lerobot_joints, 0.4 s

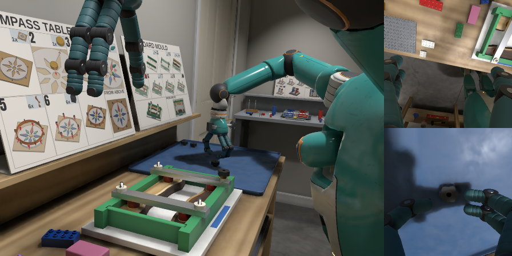R joints 109 94 -110 108 100 -65 -106, 425 -407 900, 0 0 -100, -74 67 0, 42, tips 0 -30 129, 12 29 130, -12 29 131. L joints 117 80 -68 83 -71 115 -54, 470 337 1199, 0 0 -100, 0 -100 0, 126, tips 0 75 145, 12 -74 147, -12 -74 147. Torso joints 456. Base. Camera 298 702 1218, 19 -96 -19, -98 -20 5
{"right_j1.pos": 108.5, "right_j2.pos": 94.0, "right_j3.pos": -110.2, "right_j4.pos": 108.3, "right_j5.pos": 100.4, "right_j6.pos": -65.2, "right_j7.pos": -106.5, "right_grip.pos": 33, "right_thumb_x.pos": 0.0, "right_thumb_y.pos": -29.6, "right_thumb_z.pos": 129.4, "right_index_x.pos": 11.5, "right_index_y.pos": 29.1, "right_index_z.pos": 130.4, "right_middle_x.pos": -11.5, "right_middle_y.pos": 29.1, "right_middle_z.pos": 130.8, "left_j1.pos": 117.5, "left_j2.pos": 79.6, "left_j3.pos": -67.8, "left_j4.pos": 83.4, "left_j5.pos": -70.8, "left_j6.pos": 115.4, "left_j7.pos": -54.2, "left_grip.pos": 100, "left_thumb_x.pos": 0.0, "left_thumb_y.pos": 75.1, "left_thumb_z.pos": 145.5, "left_index_x.pos": 11.5, "left_index_y.pos": -74.1, "left_index_z.pos": 146.5, "left_middle_x.pos": -11.5, "left_middle_y.pos": -74.1, "left_middle_z.pos": 146.5, "t1.pos": 456.0, "forward.pos": 0.0, "left.pos": 0.0, "turn_left.pos": 0.0}

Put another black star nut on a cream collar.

{"right_j1.pos": 107.9, "right_j2.pos": 93.7, "right_j3.pos": -110.3, "right_j4.pos": 108.2, "right_j5.pos": 100.0, "right_j6.pos": -64.4, "right_j7.pos": -106.3, "right_grip.pos": 33, "right_thumb_x.pos": 0.0, "right_thumb_y.pos": -29.1, "right_thumb_z.pos": 129.4, "right_index_x.pos": 11.5, "right_index_y.pos": 29.3, "right_index_z.pos": 130.3, "right_middle_x.pos": -11.5, "right_middle_y.pos": 29.0, "right_middle_z.pos": 130.9, "left_j1.pos": 117.5, "left_j2.pos": 79.6, "left_j3.pos": -67.8, "left_j4.pos": 83.4, "left_j5.pos": -70.8, "left_j6.pos": 115.4, "left_j7.pos": -54.2, "left_grip.pos": 100, "left_thumb_x.pos": 0.0, "left_thumb_y.pos": 75.1, "left_thumb_z.pos": 145.4, "left_index_x.pos": 11.5, "left_index_y.pos": -74.1, "left_index_z.pos": 146.5, "left_middle_x.pos": -11.5, "left_middle_y.pos": -74.1, "left_middle_z.pos": 146.5, "t1.pos": 456.0, "forward.pos": -0.1, "left.pos": -0.2, "turn_left.pos": 0.0}
